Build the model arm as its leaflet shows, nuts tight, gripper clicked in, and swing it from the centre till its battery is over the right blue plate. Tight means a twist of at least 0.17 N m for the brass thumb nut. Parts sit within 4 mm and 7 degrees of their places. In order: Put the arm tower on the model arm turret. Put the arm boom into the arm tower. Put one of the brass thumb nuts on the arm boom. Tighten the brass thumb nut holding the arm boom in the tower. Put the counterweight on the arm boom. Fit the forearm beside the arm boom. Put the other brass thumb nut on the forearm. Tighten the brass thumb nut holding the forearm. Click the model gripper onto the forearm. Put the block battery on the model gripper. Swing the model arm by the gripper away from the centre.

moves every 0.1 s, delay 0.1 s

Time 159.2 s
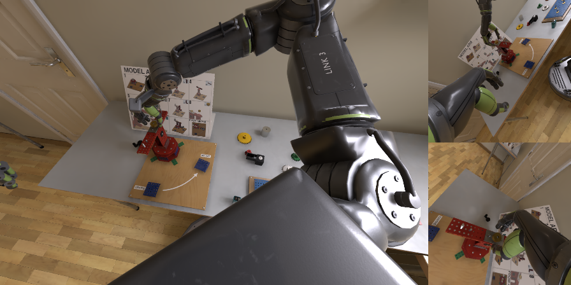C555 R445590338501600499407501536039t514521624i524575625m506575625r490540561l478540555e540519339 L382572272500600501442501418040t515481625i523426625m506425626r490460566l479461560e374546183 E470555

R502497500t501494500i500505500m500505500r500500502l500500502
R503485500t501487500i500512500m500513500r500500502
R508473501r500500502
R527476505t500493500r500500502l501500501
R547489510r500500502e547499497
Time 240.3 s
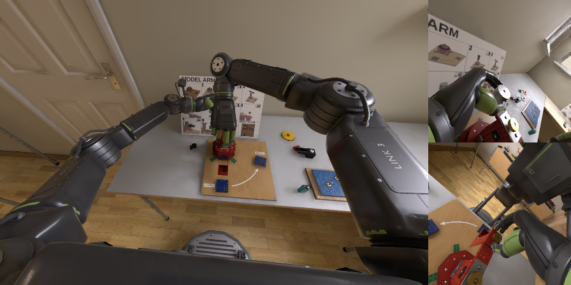C551 R509591333497600497507497400030t516525624i524569626m506570625r490540566l478539559e560541310 L512589374588524460458501409032t515477624i523430625m506430626r490457556l478458551e417578308 E505550

R502499499501500499500t499500501
hold
hold
R500501498t499506500i500493500m500495500
R500502497499501500500
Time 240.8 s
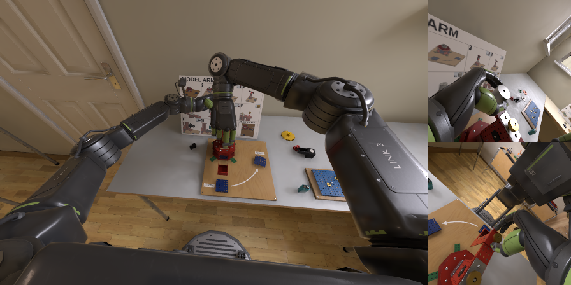C551 R509591333497600497508498400029t515525625i524569626m506569625r490540566l478539559e559541310 L512589374588524460458501409032t515477624i523430625m506430626r490457556l478458551e417578308 E505550

R500501497499502500500t500502500m500495500
R501501498499504500500t500506498i500498499m500499499
R501501498499512500500t500512496i499497498m500498498r500500498l501501498e506499500
R501501499499522500500t500505499i500498500m500499500r500500501l501500500
R502500499499535499500t501512497i499495499m500496499r500500499
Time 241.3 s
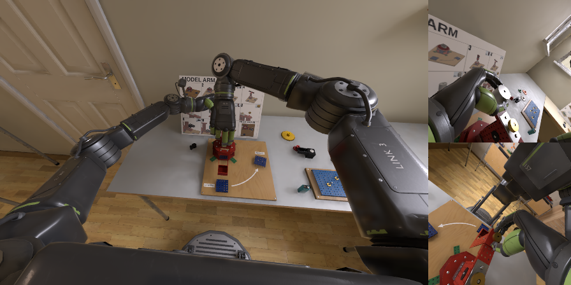C551 R509591333498600497494497400021t514527624i523562625m506563624r490540565l479539558e561541310 L512589374588524460458501409032t515477624i523431625m506430626r490457556l478458551e417578309 E505550

R502500498499547499500t504522493i499489497m499491497r500501498l500500498e542501492
R502500498499553499500t506531489i498485495m499488495r500500497
R502500499498555499500t506527491i498488496r500500497l501500497e549496484
R501500499498554499500t506522493i498490496m500490496r500500497l501501498
R501499499498551500500t506517495i498492497m500492497l501501498e539487480
